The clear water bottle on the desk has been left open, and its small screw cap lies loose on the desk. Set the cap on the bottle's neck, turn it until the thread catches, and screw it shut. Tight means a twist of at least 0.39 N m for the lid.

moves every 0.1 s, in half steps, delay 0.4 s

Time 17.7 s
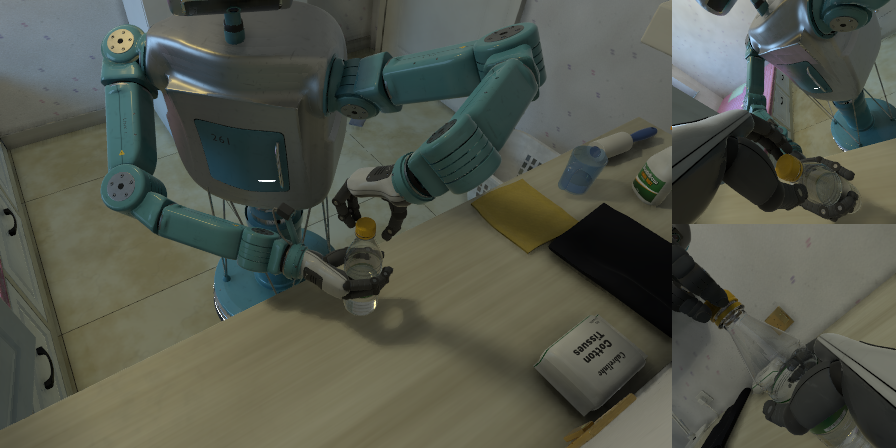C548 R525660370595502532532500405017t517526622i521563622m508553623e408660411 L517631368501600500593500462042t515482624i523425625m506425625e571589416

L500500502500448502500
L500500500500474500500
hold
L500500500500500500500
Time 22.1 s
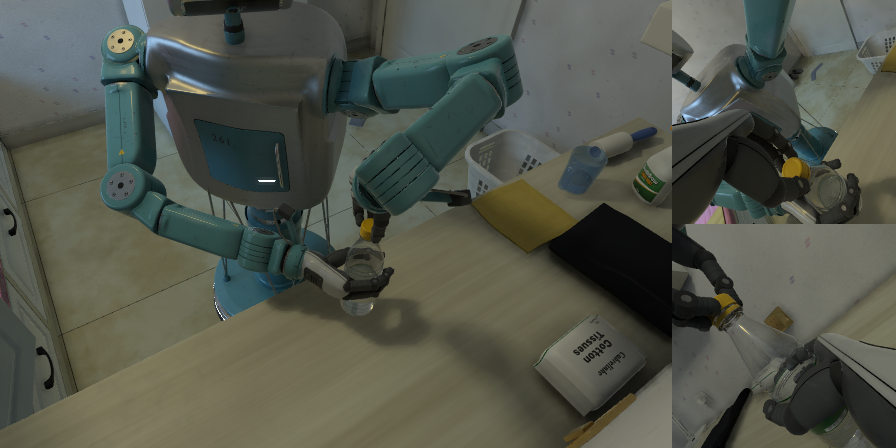C548 R525660370595502531531501405017t517526622i522564623m505553623e408659410 L516631368500600501519501402022t521478624i525439626m505443624e555586401

Ri499490498m501489495
Lt490466487m500511495
hold
hold
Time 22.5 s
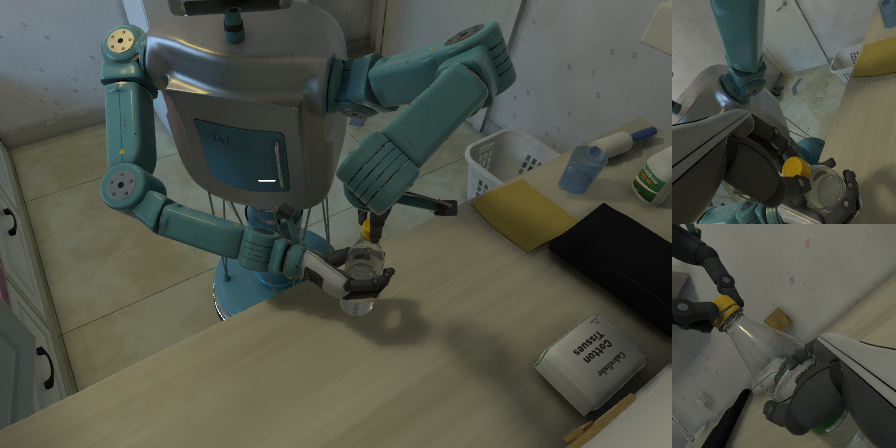C548 R525660370595502531531500405018t516526622i522565624m503553623e408659410 L517631368500600501499501400021t522477624i525439626m505444624e550581401

L500500500500496500500t495482496i498511497m500506498
L500500500500490500500t501500500i500501500m500501500
L500500498498488500500t500501500i500499500m500499500
L500500498498486500500t499501499i500499499m500499499
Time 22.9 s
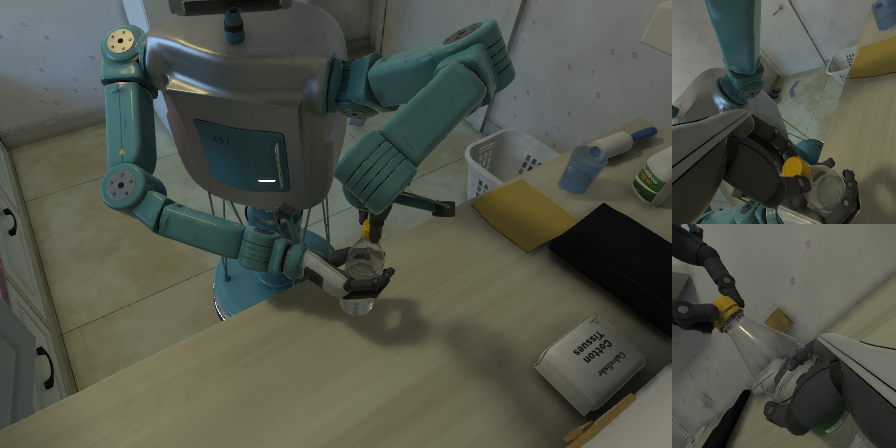C548 R525659370595502531531500405018t516526622i521564623m502552623e408659410 L517631368500600501499501400021t522477624i525439626m506444624e550581401

L500500500500478500500t498501499i500499499m500498499
L500500500500466500500t499502500i500498500m500498500e523514506
L500500500500452500500t496506500i500490499m500486500
L500500500500442500500t495508500i499486499m500481500
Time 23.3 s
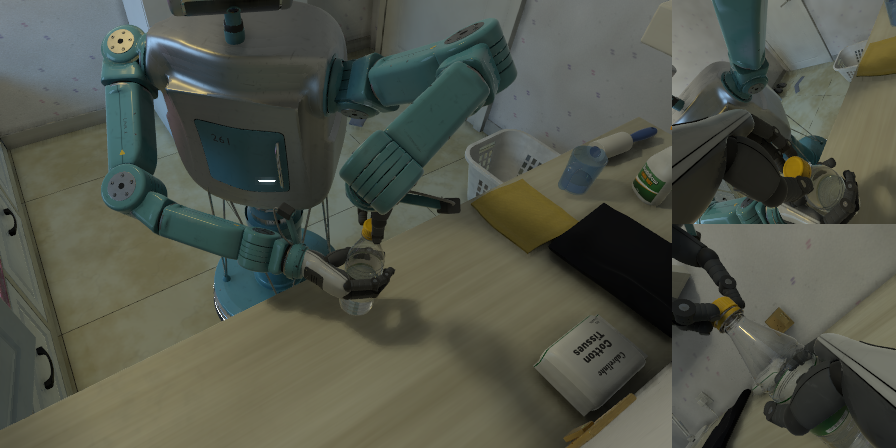C548 R525659370595502531531500405018t516526622i521564623m502552623e408660411 L517631368500600500508500400026t523480624i525436626m506442625e551581402

Rt501528491m503490496 L500500502500438500500t495504500i499490499
L500500502500440502500t496499500i499496500m501493500
L500500500500444502500m501499501
L500500498500452500500
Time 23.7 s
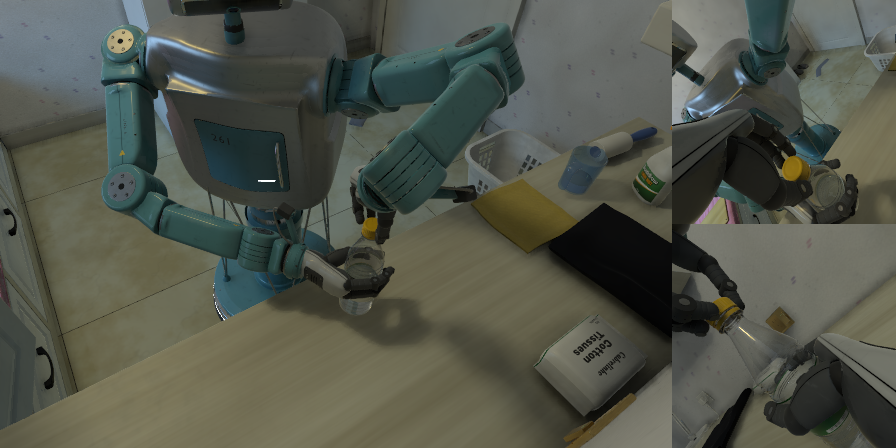C548 R525659370595502532532500405018t515526622i521564623m502552623e408660411 L517631368501600501539500408041t519485624i525427625m506429625e557584404

L500500500500470500500
Lm500501500
hold
hold
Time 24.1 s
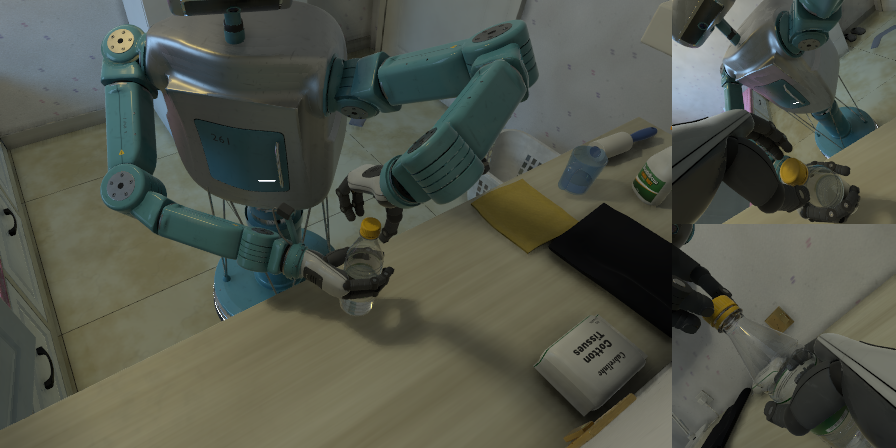C548 R525660370595502532532501405018t515526622i521564623m504553624e408659410 L517631368500600500572500431046t516484624i524423625m507422625e564585410

L502500499t499495500i500504500m500505500
L504502499
Li500504500m500505500
Lt500497500i500504500m500505500
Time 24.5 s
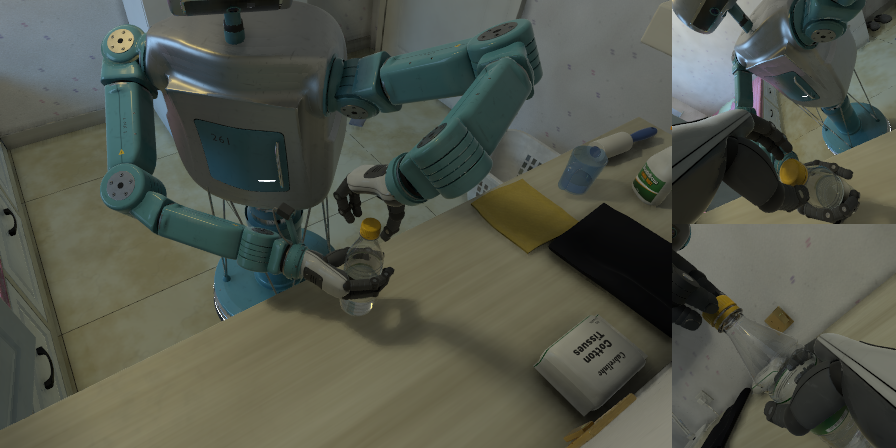C548 R525660370595502532532501405018t515526622i521564623m504553624e408659410 L517631369500600500576500434046t516484624i524423625m507423625e565585411

Rm501489494 Lt500497500i500504500m500505500
Lt500497500i500504500m500505500
Lt500497500i500504500m500505500
Lt500496500i500504500m500505500
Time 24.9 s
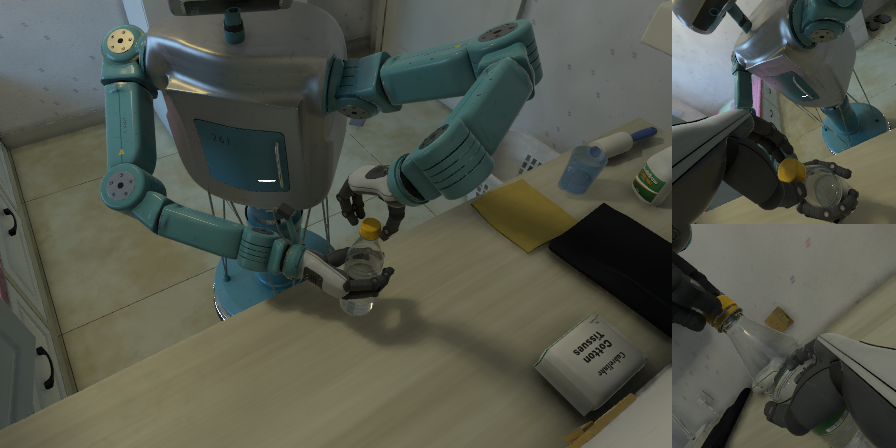C548 R525660370595502532532501405018t515526622i521564623m504553624e408659410 L517631368500600500575500434035t515479624i524428625m507429625e565586411

L500500498500502500500t500501500i500504500m500500499
L500500498500508500500i500504500m500500499
L500500500500532500500i500504500
L502500500500554500500t501493499i499502499m500504499
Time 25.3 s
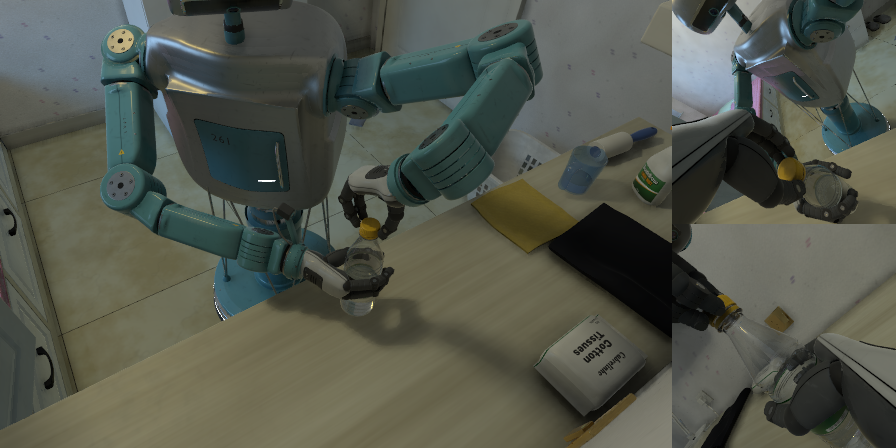C548 R525660370595502532532501405017t515526622i521564623m505552623e408659410 L517631368500600500575500434028t515477624i524433625m507434626e565586411

L500500498500556500500t501482496i498506498m499509497
L500500498500544500500
L500500500500526500500t500482495i499509497m500509496
Lt499479494i499511496m500510496
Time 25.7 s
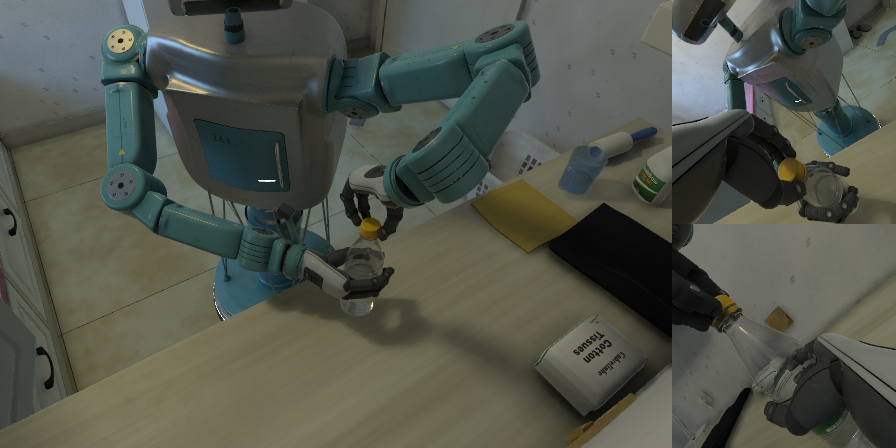C548 R525660370595502532532501405017t515526622i521564623m505552623e408659410 L517631368500600500560500420027t515477624i524436625m507434625e562585407

Lt498476493i499513496m500512496
Lt498473491i498514496m500513495
Lt499470489i498515495m500514494
L500500500500508500500t499468487i497516494m499515493
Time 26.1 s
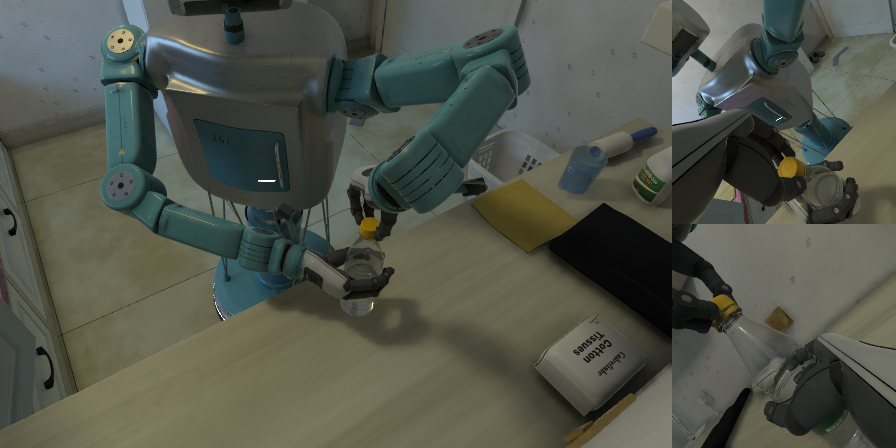C548 R525660370595502532531501405017t515526622i521564623m505553623e408659410 L517631368499600500542501409023t518474624i524436625m506436624e558585404

L500500500500522500500
L500500500500532500500t498469488
L500500500500534498500
L502500500500534498500
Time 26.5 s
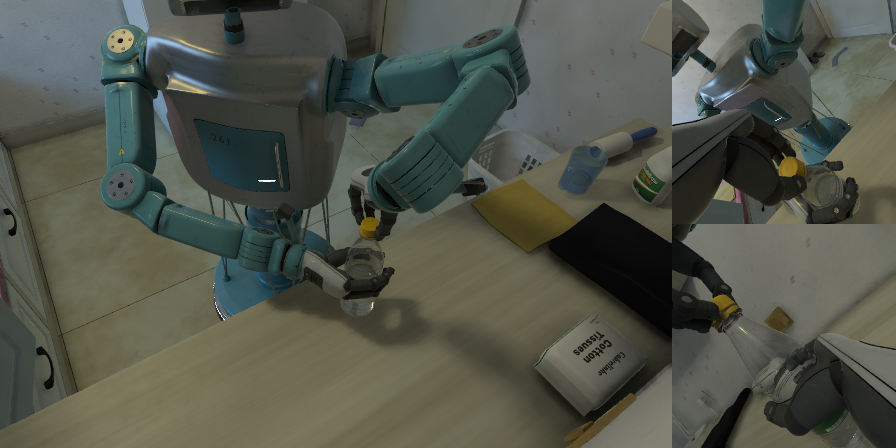C548 R525660370595502531531501405017t515526622i521564623m505552623e408659410 L517631368500600500541500409023t518474624i524436625m506436625e558585404

L500500500500532500500t494469488i499517494m501513494
L500500500500528500500
L500500502500524500500t491469487e484486498
L502500500500518500500
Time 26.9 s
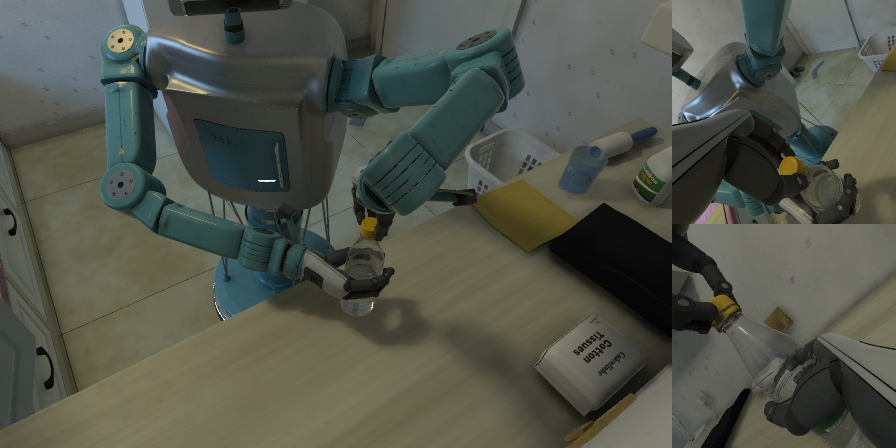C548 R525660370595503531531500405017t515526622i521564623m505552623e408659410 L517631368500600500519500402022t522473624i523435625m505438624e555584401

Rt502528491m500490496 Lt488469487i497515494
hold
hold
Lt487470487
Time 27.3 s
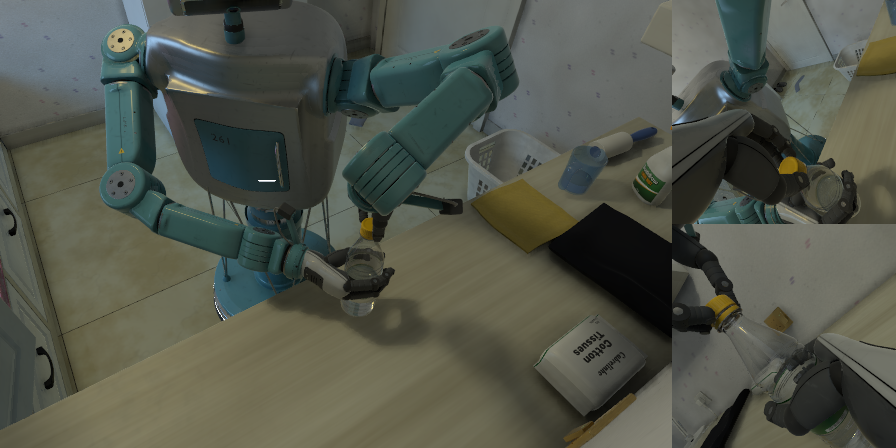C548 R525660370595503531531500405017t515526622i521564623m505553623e408658410 L517631368500600500503500400020t523473624i524437625m505438624e552583401

L500500502500506500500e493492502
L500500502500518500500t486469487i499515495e481480504
L498498500500532500500e470470505
L500498500500538500500t485469487i499514495e468470505
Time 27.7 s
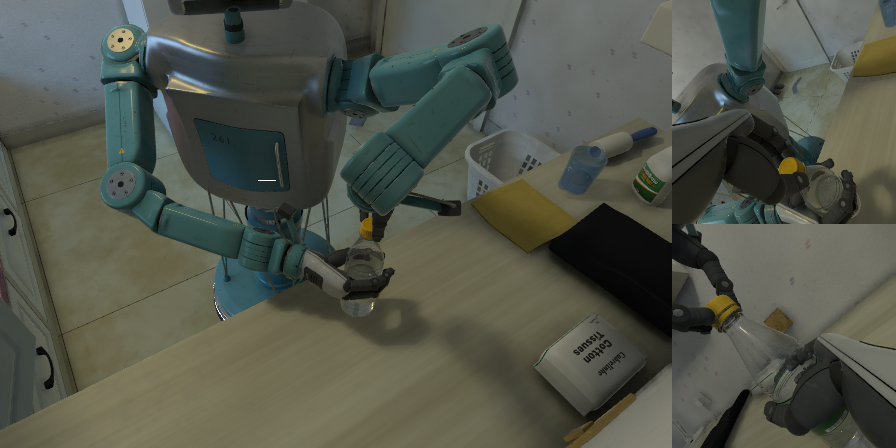C548 R525660370595503530530500405018t515526622i521564623m504553624e408659410 L517631368500600500503500400021t522473624i523437625m505438624e552583401

L500500500500538500500e472476505
L500500500500534500500
L498498500500530500500t484469487i498510496e485488503
L498500501t488472487i499503499m500517492
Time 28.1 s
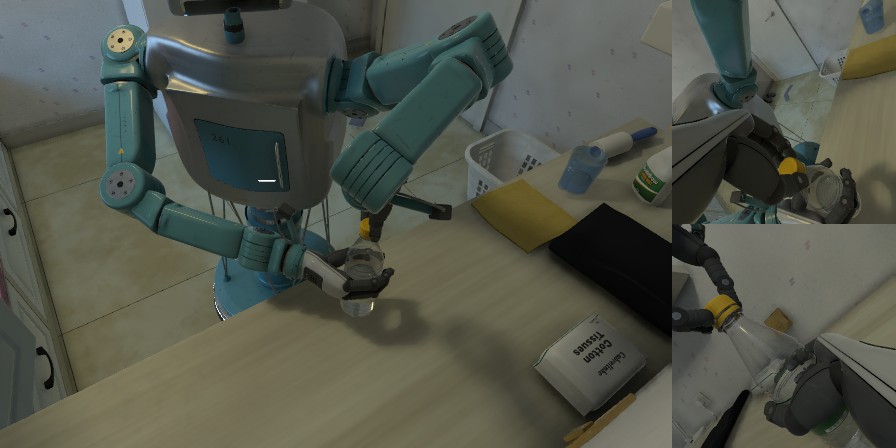C548 R525660370595502530530500405018t515526622i521564623m504553624e408659410 L517631368500600500486500401020t522473624i524438625m505438624e547578402

L497500503500508500500t491475489i500497502m499519492
L498500501t492477490i499502500m500518492
hold
Rt505529491i499493498
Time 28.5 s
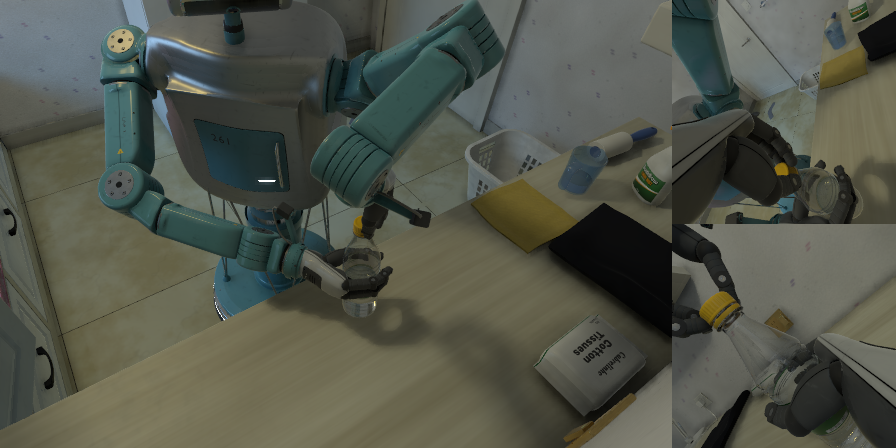C548 R525659370595502530530499405018t513525622i521562623m504553624e407659410 L518631368500600500469500405012t514468623i523448621m506434625e544576402

L496500501t496488496i500500499m499510497
L493500502501498502500t502501500i501497501m498499500
L491500502501494502500t502502500i501496501m498498500
L491500502500492500500t501501500i501496501m499497500
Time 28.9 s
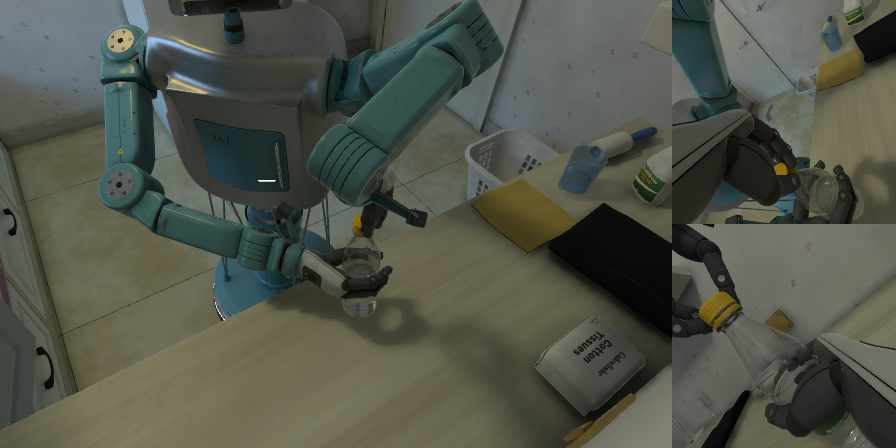C548 R525659370595502530530499405018t513525622i521562623m504553624e407659410 L518631368501600500468500405010t512467622i522449621m508435625e544576402

L491500502500492500500t499500500i500496501m499498500e503504497
L491500502500492500500t498501500i500496501m499497500e507508496
L494500501500490502500t497508500i501485502m500492500e507508496
Rt506529491i500494499 L496500501500488502500t497515500i501478503m500488500
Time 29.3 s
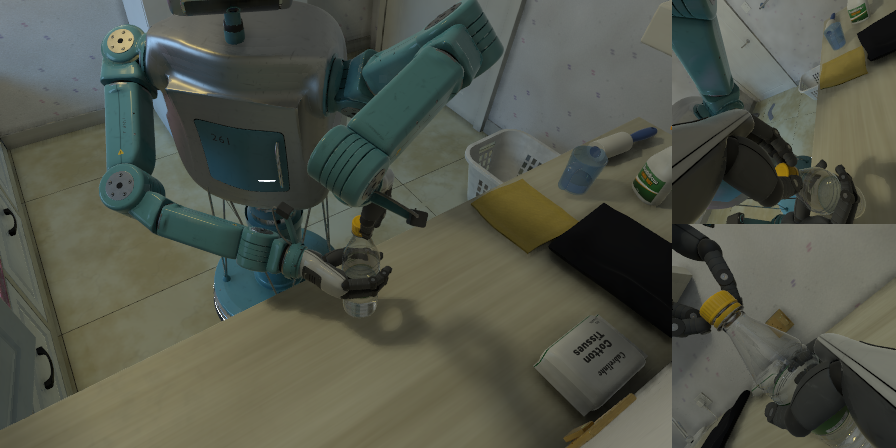C548 R525659370595502531531499405017t514525622i521562623m504553624e407660410 L517631368500600501471501404017t516472623i523446622m507432625e544576402

L496500499500476500500t497517500i501473502m500492500e515514497
L498500500500458500500t500509501i500485501e528526495
L500502500500438500500t501501501i500497500e543532500
L502500500500420500500i500504500e553532511
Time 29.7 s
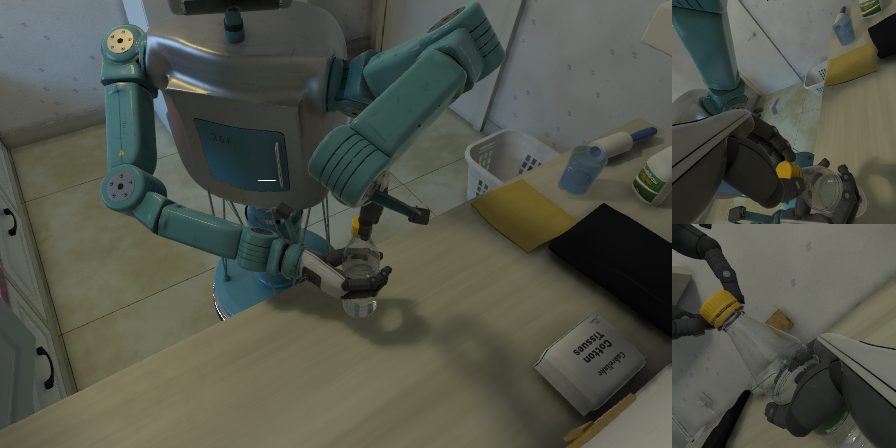C548 R525660370595502531531499405017t516526622i521563623m504553623e408660411 L516631369500600501478500403036t514479623i524431624m506424625e545577402

L502500500500410500500e558528522
L500500500500406500500t501499500
L500500500500406500500
L500500502500406500500e564522551
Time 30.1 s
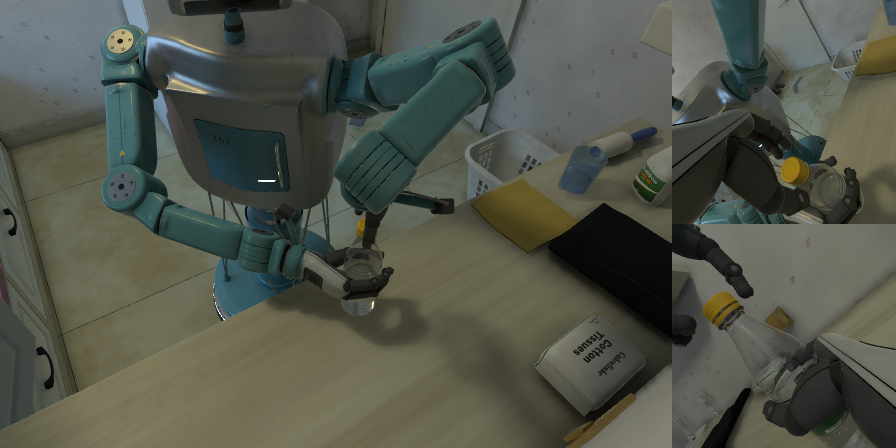C548 R525660370595502532532500405017t517525622i521563623m504552623e408660411 L515631368500600500519500402052t514487624i524419625m506421625e553582402

L500500500500406500500
Rt502528491i499492498m501490495 L500500500500406502500
L500498502500414502500
L500498502500428502500
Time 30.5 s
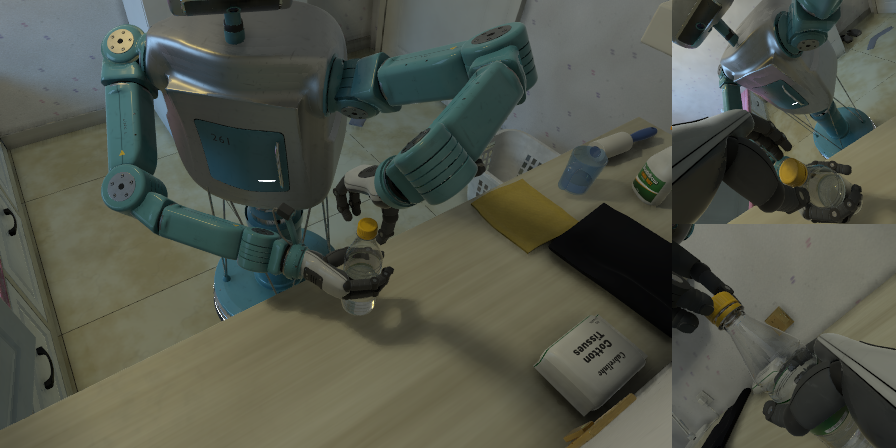C548 R525660370595502532532500405017t517525622i521563623m504552623e408660411 L515631368501600500576499435050t515486624i524421625m506421625e565586410

L500500500502450500500
L500500500502476500500
hold
L500500500
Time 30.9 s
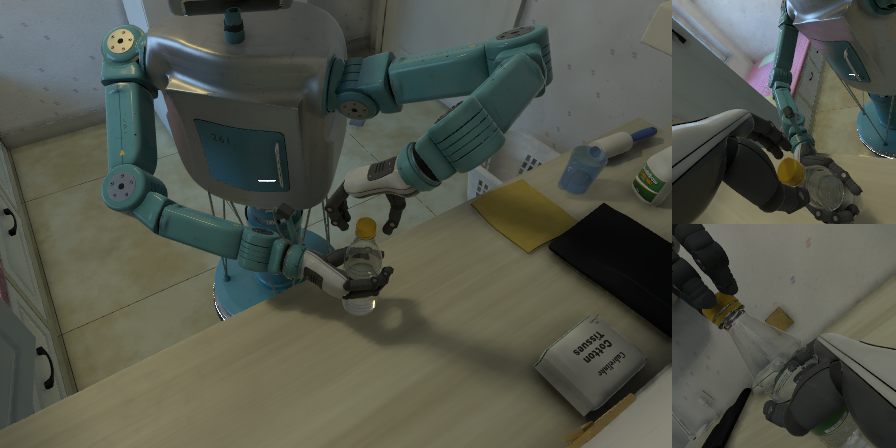C548 R525660370595502532532500405017t517526622i520563623m505552623e408660411 L515631368500600500600500491050t515486624i524421625m506421625e576591422

hold
L500500500500496500500t500497500i500503500m500503500
L500500500500474500500i500502500m500502500
L500500500500450500500t501486498i499506499m500507498
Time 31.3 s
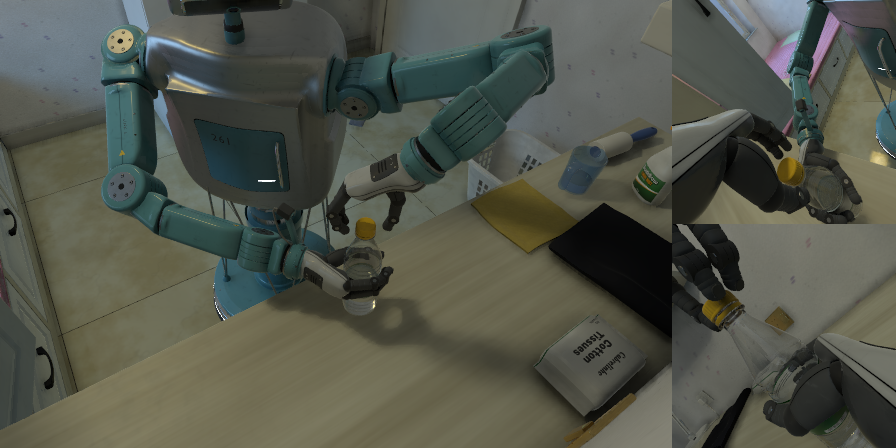C548 R525660370595502532532500405017t517526622i520563623m505552623e408660411 L515631368500600501600500502050t515486624i524421625m506421625e578592424

L498500500498440500500t500499500i499500500m500501500e520514536
L498500500500440500500t500491499i499505500m500505499
L498500500500442500500t499504501i500500501m500499501
Rt501528491i500493498 L498498500500442500500
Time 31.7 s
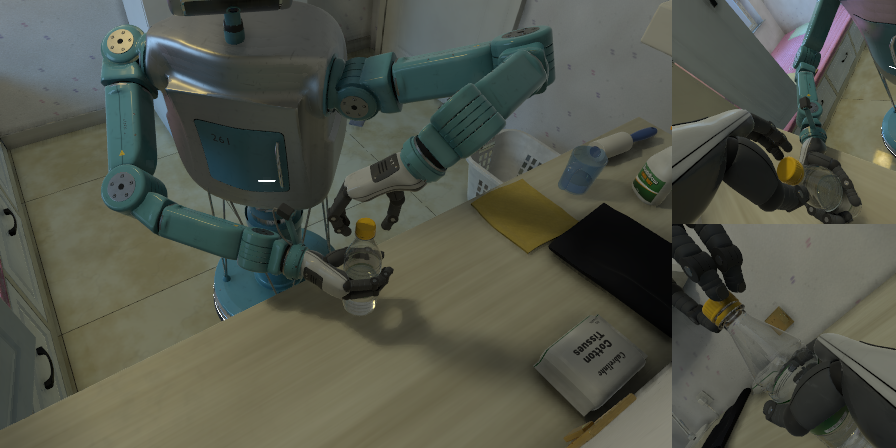C548 R525660370595502532532500405017t517526622i520563623m505552623e408660411 L515631368500600501598500520042t515481624i524424625m506424625e579593428

L498498500500438500500
L498500500500438500500
L500500500500460500500
L500500500500484500500
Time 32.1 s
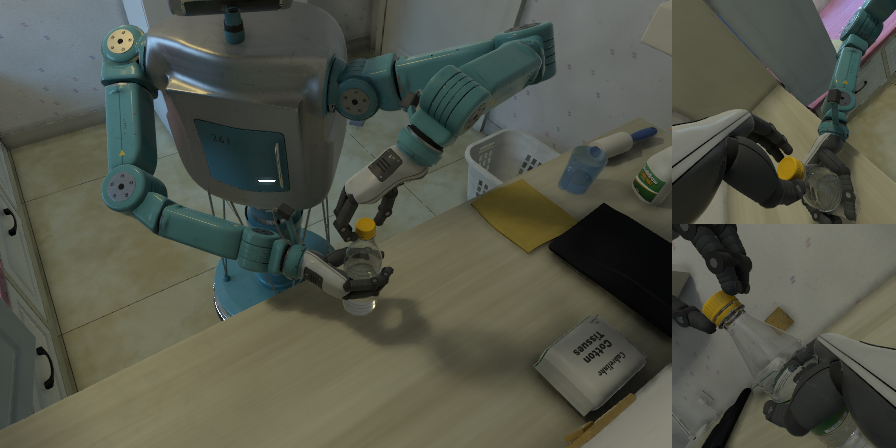C548 R525660370595502532532500405017t517526622i520563623m505552623e408660411 L515631368500600500581500559039t515479624i523425626m506426625e581593435

hold
hold
hold
Lt500494500i501506500m500505500
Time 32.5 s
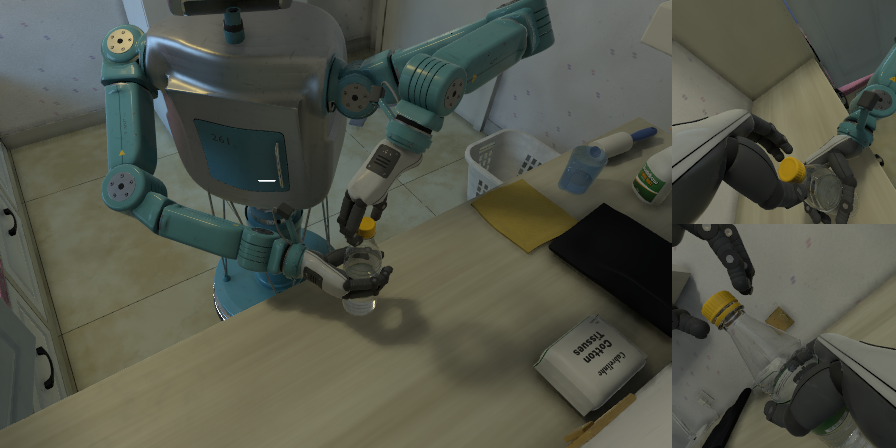C548 R525660370595502532532500405016t516526621i521562622m505552623e408660411 L515631368500600500560500580041t515481625i523425626m506425625e579586440

L500500502
Lt500494500i500506500m500505500
Lt500495500i500506500m500505500
R500500500 Lt500495500i500506500m500505500
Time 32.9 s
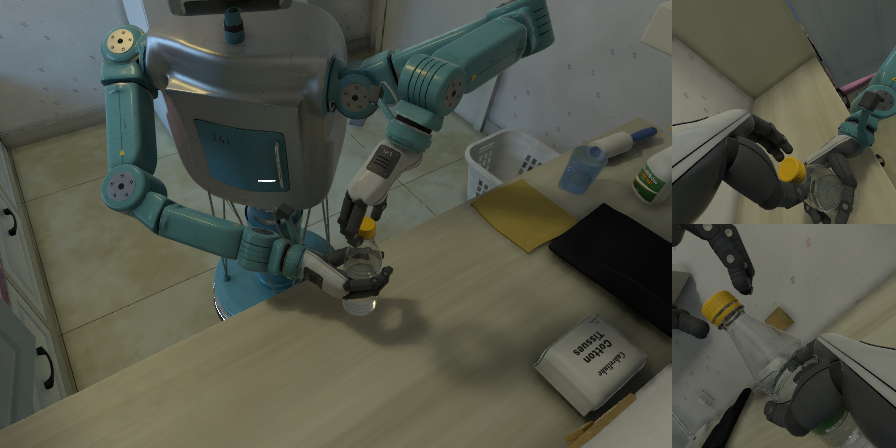C548 R525660370595502532532500405016t516526621i521562622m505552623e408660411 L515631368500600500560500580039t515480625i524426626m506426625e579586440

Lt500500499i500506500m500505500
Lt501492498i499504499m500503499
Lt502478494i498509497m500508497
Lt504466488i498514495m500513494
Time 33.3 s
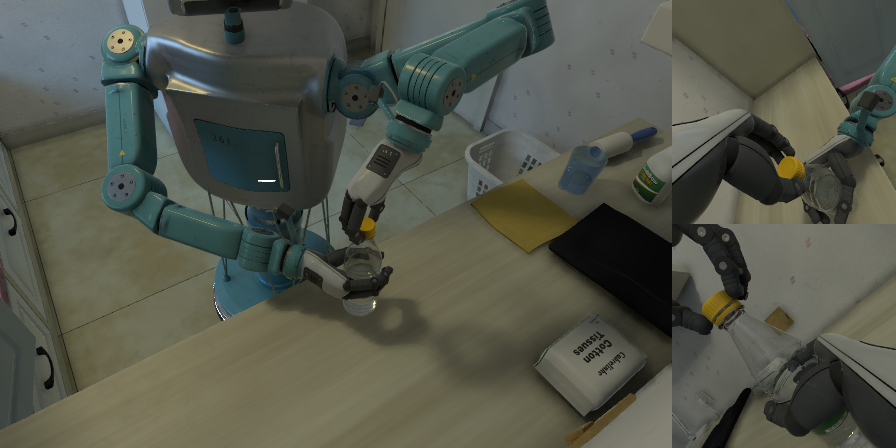C548 R525660370595502532532501405016t516526621i521562622m505553623e408660411 L515631368500600500560500580027t515475625i524434626m506432626e579586440

Lt504465486i498516494m499515493
Lt504465485i497518493m499517492
Ri500494499m500489494 Li497517494
L500498500
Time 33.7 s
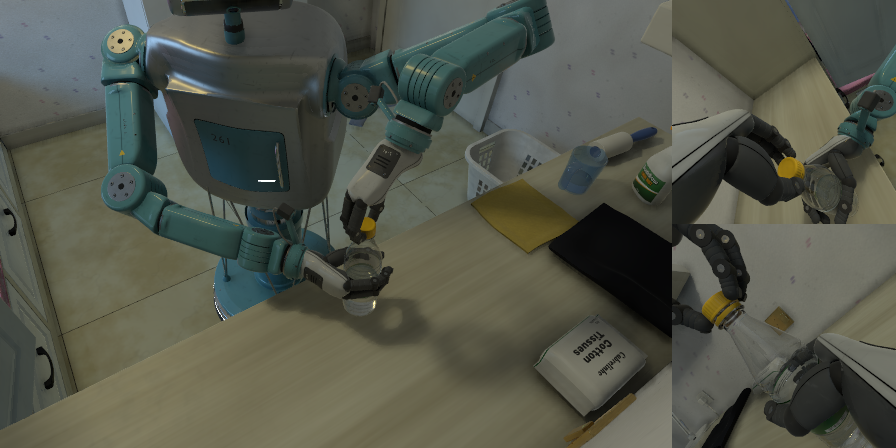C548 R525660370595502532532501405016t516526621i521562622m505552623e408660411 L515631368500600500560500580023t515473624i524436626m506433625e579586440

hold
hold
hold
L500500500500508500500
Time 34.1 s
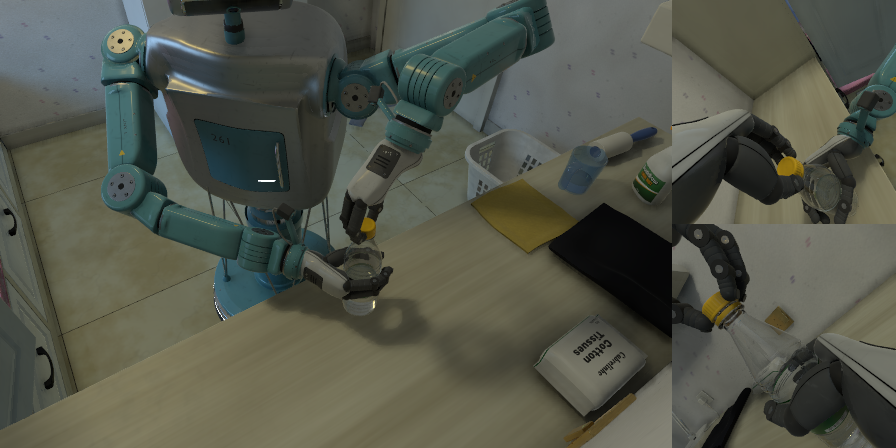C548 R525660370595502532532501405016t516526621i521563623m506552623e408660411 L515631368500600500560500580022t516472624i525437625m506433625e579586440

L502500500500520500500
L502500499500538500500
L500498498500556500500
L500500500500560500500t499466486i496518493
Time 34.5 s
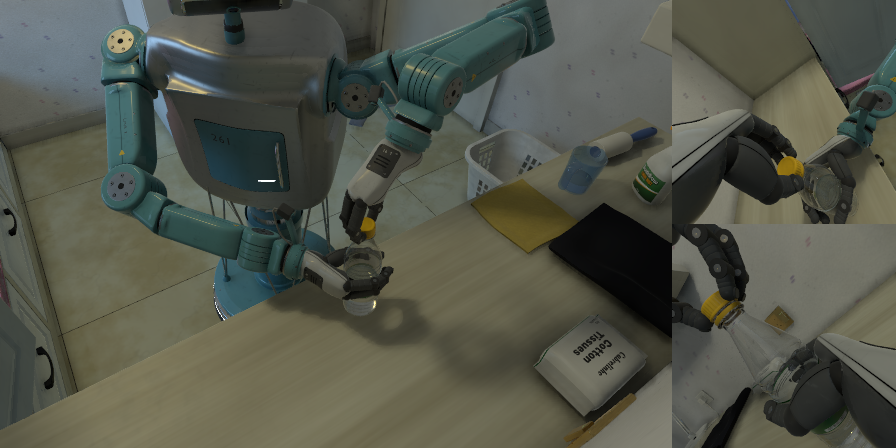C548 R525660370595502532532501405016t516526621i521563623m507552623e408660411 L515631368500600500562500578022t516472624i525436625m506433625e579586440

L500500500500552500500
L500498502500536500500t493466486i497519493m500514494
L500498502500518500500
Lt489467486i498520493
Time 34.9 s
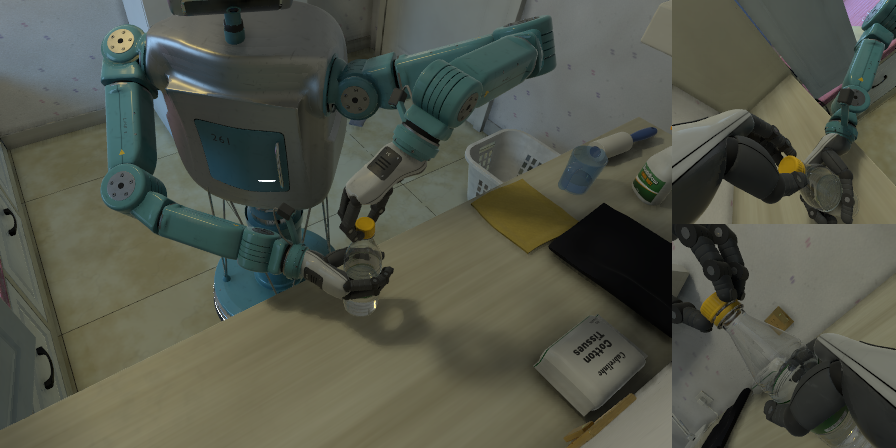C548 R525660370595502531531501405016t516526621i521563623m507552623e408659410 L515631368500600500585500553021t523471624i524435626m505436624e582594433

Lt488467486
hold
L500498502500504500500t487467486m501512495
L500500502500516500500
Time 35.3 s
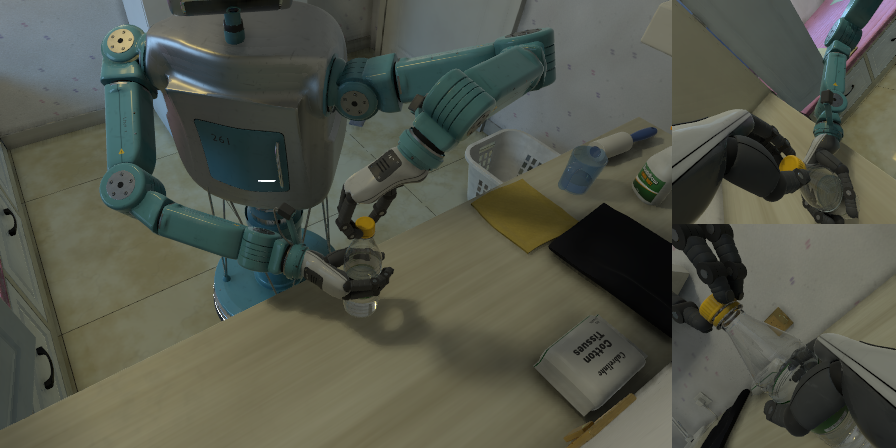C548 R525660370595503531531500405016t516526621i521563623m507552622e408659410 L515631368500600500592500540020t525471624i524435626m505437624e581595431

L500500502500526500500t487467485
L500500500500532500500
L500500502502530500500t486467485i496519493m501513494
L500500502502528500500
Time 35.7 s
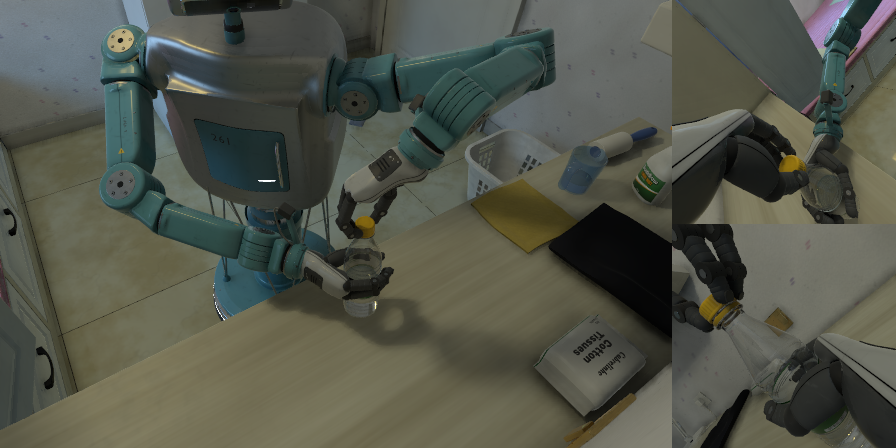C548 R525660370595503530530500405016t516526621i521563623m507552622e408658410 L515631368500600500593500537021t523471624i525434626m505436624e581595430

L500498502500524500500t484467485
L500498500
L500498500500506500500
Lt485468485i498516494m501516493
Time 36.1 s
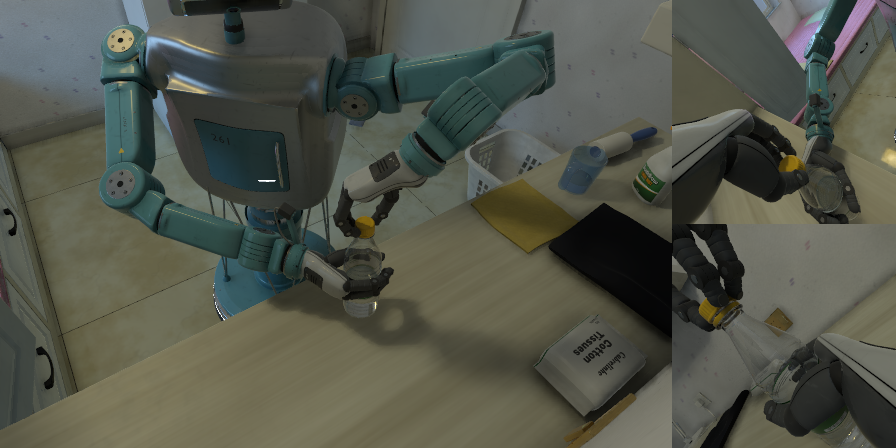C548 R525660370595503530530500405016t517526621i521563623m507552622e408658410 L515631368500600501598500518020t521470624i524437625m505434625e580595427

hold
Li499513495
L500500498500500500500t494473488i500501500m498521492
Ri500491498 L500500498500498500500t497479491i500501500m497520492
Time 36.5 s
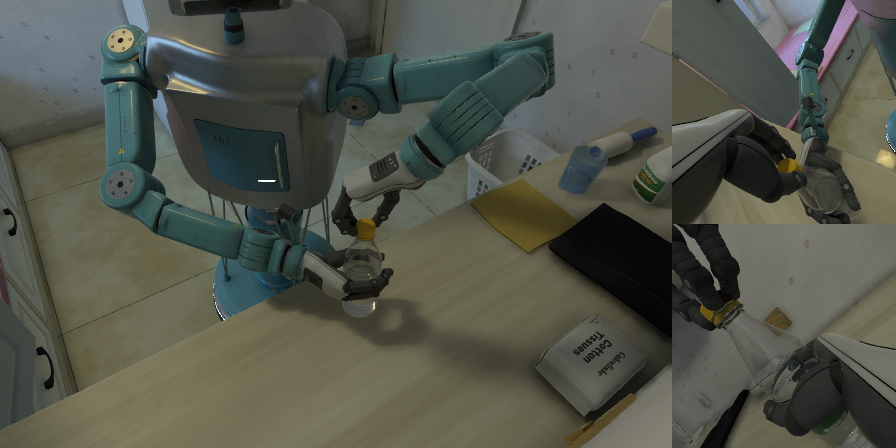C548 R525660370595502530530501405016t517526621i521563623m507552622e408658410 L515631368500600501599500513019t519470624i523439625m506433625e579594426

hold
Lt499476490i499505499m498523491
hold
L501500494t499483494i500502500m498517494
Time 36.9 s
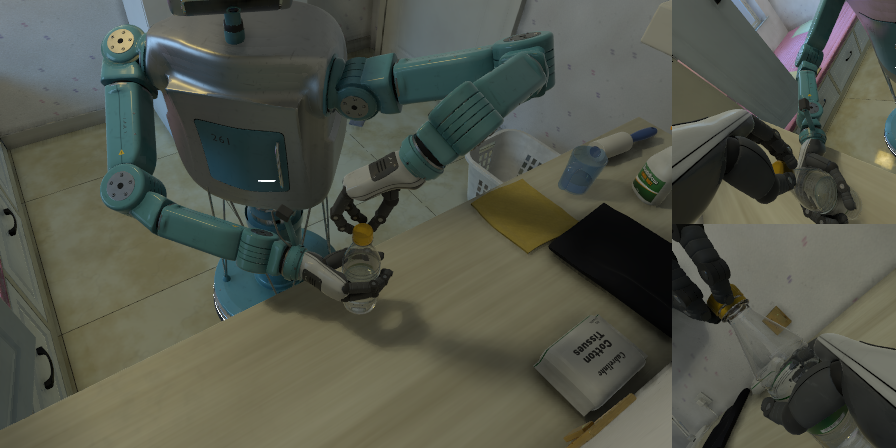C548 R525660370595501532532503405016t521527621i521564623m507552622e408660411 L515631369499600501599500513009t509464622i522450621m508431626e579595426

Rt496526492 L501500494498496500500t499495498i500498500m499505499
L501500494499494498500t499501500i501497500m499499500
L501500494500492498500t498501499i500496500
L499500494500490500500t497501499i500496500m499499499
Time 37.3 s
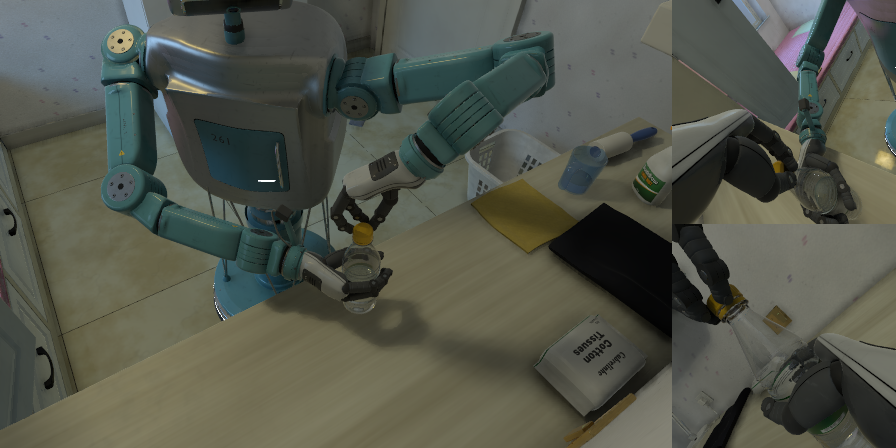C548 R525660370595501532532503405016t520527621i521564623m507552622e408660411 L515631369499600501599500513006t511464623i521454620m508431626e579595426

L499500494498486500500t497501499i500496501m500498499
Rt495527492m498490496 L501500494498480500500t498507500i501488503m499495499
L501500494500466500500t501514501i502479505m499491499
L501500494500448500500t504513501i502474505
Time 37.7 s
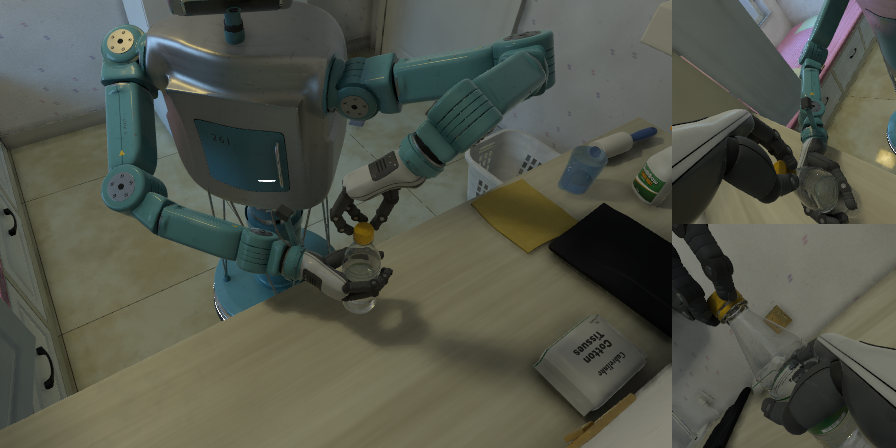C548 R525660370595501532532503405016t520527621i521564623m507552622e408660411 L515631369500600501598500517013t512467623i521451620m508428626e580594426

L499500496498428500500t504507501i502471504
Rm500491496 L498500500500420500500t503502501i501484501m500502500e501472548
L500500500500430500500i500499500m500505500
L500500500500448500500i500507500m500506500
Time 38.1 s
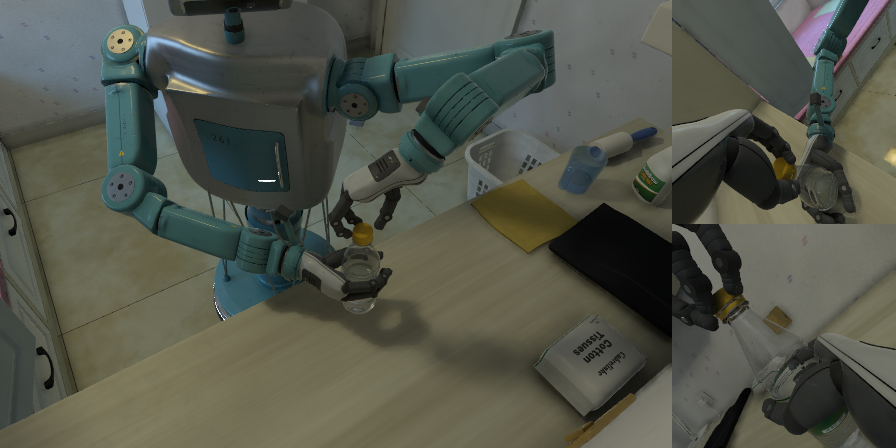C548 R525660370595501533533502405016t516526622i521563623m505552623e408660411 L515631368500600501592500540037t512479623i523433624m507420625e581595430

L500500500500472500500m500504500
Li500504500
Lt501500500
hold
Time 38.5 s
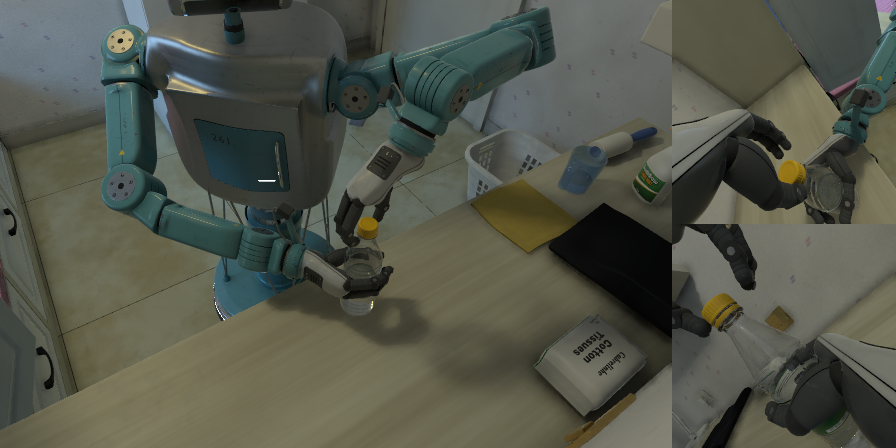C548 R525660371595502532532501405016t514526622i521563623m504552623e408660411 L515631368500600501562499578044t514481624i524422625m507423625e580588438

hold
L502500500t500495500i500505500m500505500
L508500500
Rt502528491i500493499 L508500500t500495500i500505500m500505500
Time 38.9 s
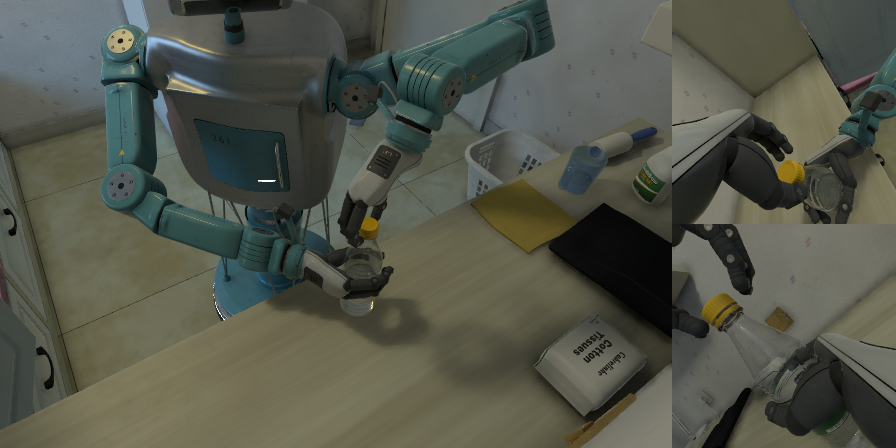C548 R525660370595502532532501405016t514526622i521563623m504552623e408660410 L515631368500600501559499581041t515481624i524426625m507425625e579587439

Lt500495500i500505500m500505500
Lt500496500i500505500m500505500
Lt500495500i500505500m500505500
Lt500498500i500501500m500501500
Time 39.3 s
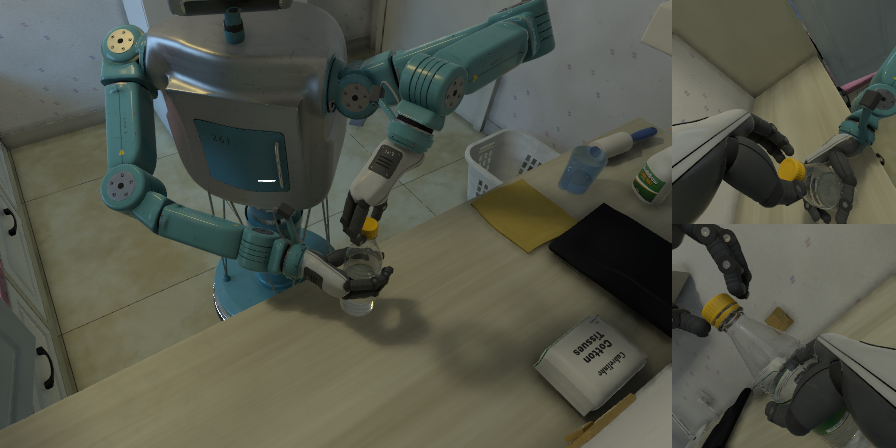C548 R525660370595502532532501405016t514526622i521563623m504552623e408660410 L516631368500600501559499580031t515477625i524431625m507430625e580588439

Lt501484495i499506498m499506497
Lt502472490i498512496m499512495
Lt503465485i497516494m499516493
L500500500500506500500t503467486
